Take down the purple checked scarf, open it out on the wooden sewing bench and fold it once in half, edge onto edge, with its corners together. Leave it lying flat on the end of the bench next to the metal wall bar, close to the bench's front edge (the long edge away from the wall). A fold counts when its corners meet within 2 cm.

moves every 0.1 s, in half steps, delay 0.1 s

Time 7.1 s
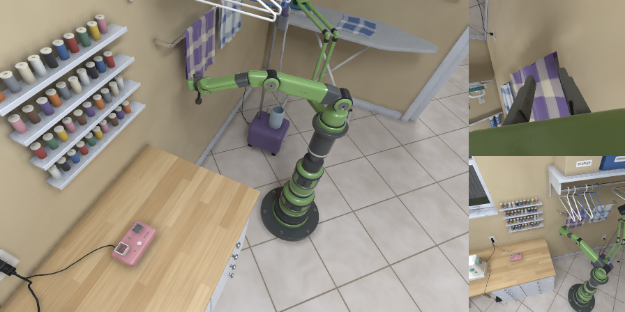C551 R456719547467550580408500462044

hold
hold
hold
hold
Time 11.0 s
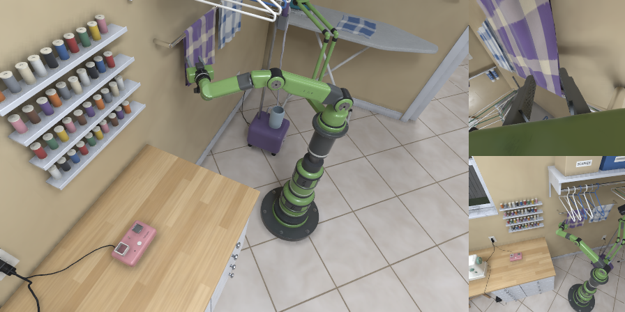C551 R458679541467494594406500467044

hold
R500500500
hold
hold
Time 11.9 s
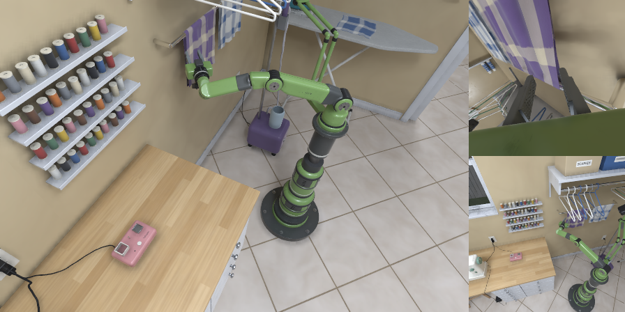C551 R457674545467482593406500467044

R488488533503500501500
R488494533
R490494532
R489492531502498499500
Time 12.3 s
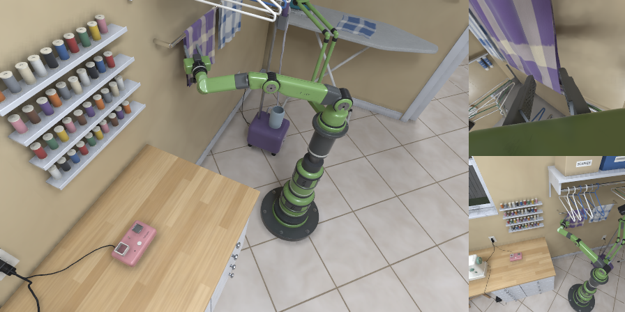C551 R454671552468480592406500467044

R490494528
R494498516500498500500
hold
hold
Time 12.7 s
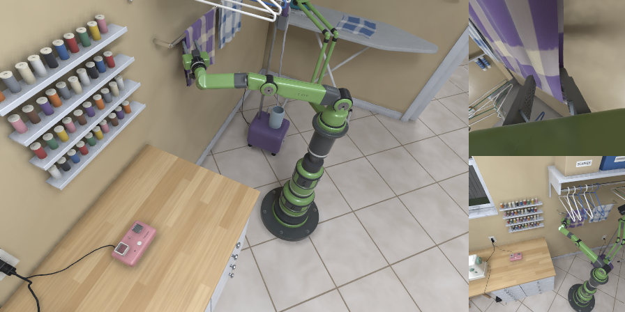C551 R453670556467479592406500466044

hold
hold
hold
hold
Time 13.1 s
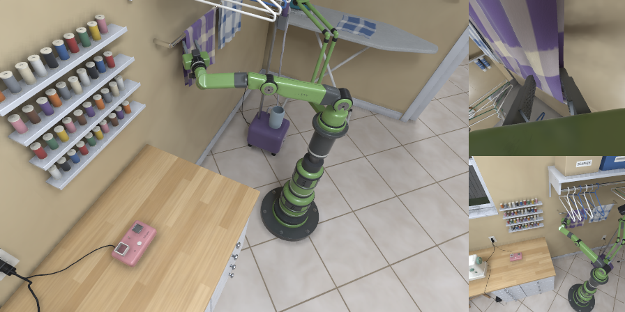C551 R453670556467479592406500466044

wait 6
R498512501497500499500
R498526501495500498500
R499550503488500496500
R499568503482498494500
R498584505479498491500
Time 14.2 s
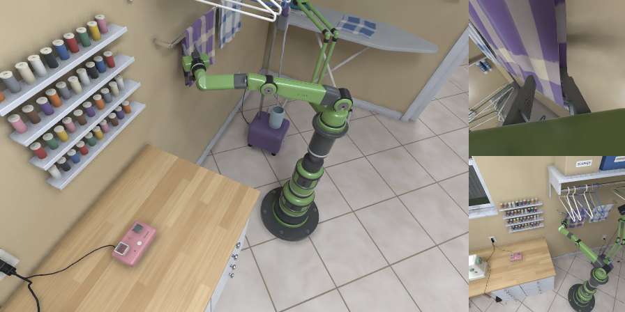C551 R453677557466486593406500466044

R500590504479498491500
R500594504477500492500
R499590503479498491500
R499586503480498493500
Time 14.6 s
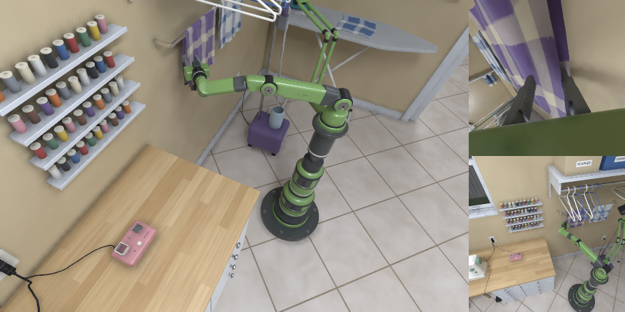C551 R452696558465501594406500465044

R499582503482498492500
R498582501482498492500
R498580501482498494500
R498578501482498494500
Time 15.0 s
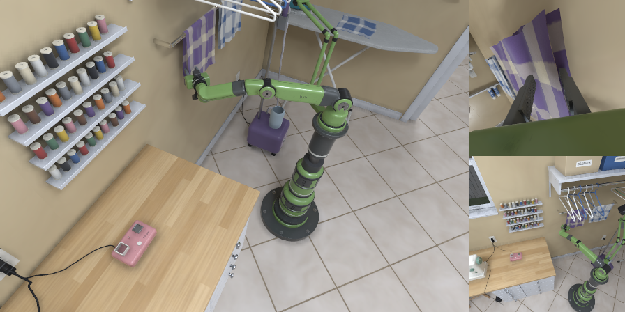C551 R452712558464515592407500463044

R499570503484498494500
R498550501490498496500
R500534500492498497500
hold
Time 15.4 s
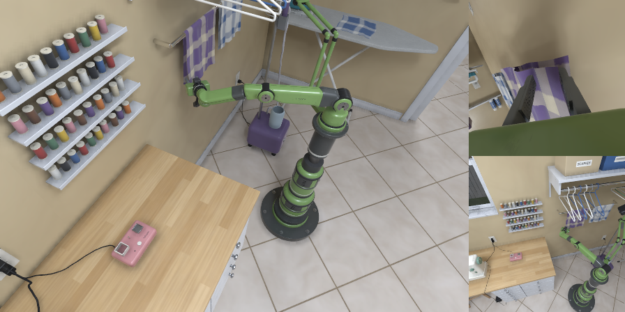C551 R452725558463525590407500462044

R500506500
hold
R500500500
hold
